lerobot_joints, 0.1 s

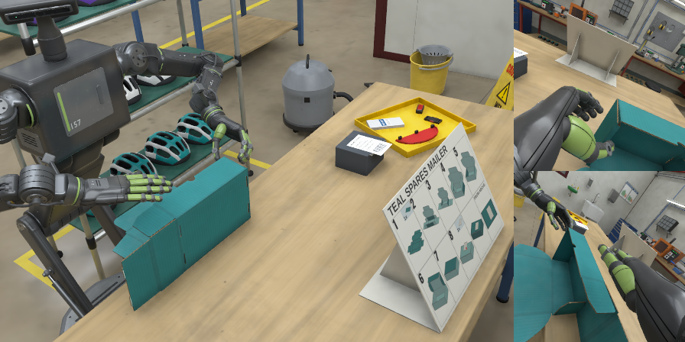R joints 60 69 -54 114 109 -49 -21, 445 -180 1056, 7 35 -93, 53 78 33, 30, tips 57 104 74, 27 143 97, 4 153 102, -18 147 95, -40 123 85. L joints 15 67 -34 137 11 -43 125, 448 166 1011, 41 -76 -50, -89 -45 -5, 49, tips 15 -15 124, 21 -79 125, 4 -79 125, -12 -80 121, -28 -82 109. Torso joints 443. Base. Camera 1268 -747 1768, -52 65 -55, 81 59 -7
{"right_j1.pos": 60.1, "right_j2.pos": 69.4, "right_j3.pos": -53.9, "right_j4.pos": 114.1, "right_j5.pos": 108.8, "right_j6.pos": -49.2, "right_j7.pos": -21.1, "right_grip.pos": 31, "right_thumb_x.pos": 56.9, "right_thumb_y.pos": 103.7, "right_thumb_z.pos": 74.0, "right_index_x.pos": 26.7, "right_index_y.pos": 143.4, "right_index_z.pos": 96.9, "right_middle_x.pos": 3.9, "right_middle_y.pos": 153.1, "right_middle_z.pos": 101.9, "right_ring_x.pos": -17.7, "right_ring_y.pos": 147.5, "right_ring_z.pos": 94.7, "right_little_x.pos": -40.0, "right_little_y.pos": 123.1, "right_little_z.pos": 85.0, "left_j1.pos": 15.2, "left_j2.pos": 67.0, "left_j3.pos": -34.4, "left_j4.pos": 137.1, "left_j5.pos": 10.8, "left_j6.pos": -42.6, "left_j7.pos": 124.9, "left_grip.pos": 51, "left_thumb_x.pos": 15.0, "left_thumb_y.pos": -14.8, "left_thumb_z.pos": 124.5, "left_index_x.pos": 20.9, "left_index_y.pos": -79.0, "left_index_z.pos": 125.2, "left_middle_x.pos": 3.8, "left_middle_y.pos": -79.0, "left_middle_z.pos": 125.0, "left_ring_x.pos": -12.4, "left_ring_y.pos": -79.6, "left_ring_z.pos": 121.4, "left_little_x.pos": -27.8, "left_little_y.pos": -81.6, "left_little_z.pos": 109.4, "t1.pos": 442.8, "forward.pos": 0.0, "left.pos": 0.0, "turn_left.pos": 0.0}

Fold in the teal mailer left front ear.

{"right_j1.pos": 55.7, "right_j2.pos": 78.1, "right_j3.pos": -49.6, "right_j4.pos": 114.3, "right_j5.pos": 118.0, "right_j6.pos": -49.0, "right_j7.pos": -32.7, "right_grip.pos": 30, "right_thumb_x.pos": 55.9, "right_thumb_y.pos": 103.7, "right_thumb_z.pos": 74.0, "right_index_x.pos": 26.8, "right_index_y.pos": 143.1, "right_index_z.pos": 96.1, "right_middle_x.pos": 3.8, "right_middle_y.pos": 153.7, "right_middle_z.pos": 101.4, "right_ring_x.pos": -17.8, "right_ring_y.pos": 147.6, "right_ring_z.pos": 94.7, "right_little_x.pos": -40.1, "right_little_y.pos": 122.2, "right_little_z.pos": 85.0, "left_j1.pos": 23.0, "left_j2.pos": 70.7, "left_j3.pos": -39.3, "left_j4.pos": 133.4, "left_j5.pos": 22.1, "left_j6.pos": -33.2, "left_j7.pos": 114.5, "left_grip.pos": 51, "left_thumb_x.pos": 15.0, "left_thumb_y.pos": -14.8, "left_thumb_z.pos": 124.5, "left_index_x.pos": 20.9, "left_index_y.pos": -78.9, "left_index_z.pos": 125.2, "left_middle_x.pos": 3.8, "left_middle_y.pos": -79.0, "left_middle_z.pos": 125.1, "left_ring_x.pos": -12.4, "left_ring_y.pos": -80.0, "left_ring_z.pos": 121.1, "left_little_x.pos": -27.8, "left_little_y.pos": -82.6, "left_little_z.pos": 109.3, "t1.pos": 442.8, "forward.pos": -0.1, "left.pos": 0.1, "turn_left.pos": 0.0}
